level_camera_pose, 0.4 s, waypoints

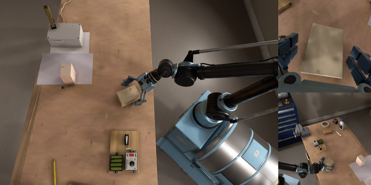R 24 905 383, -70 64 -33, -43 0 90, 119. Camera 938, 8 91 41, 100 -9 0
R506726346430564467457500590119

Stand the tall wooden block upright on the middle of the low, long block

R506723346430564467457500590120
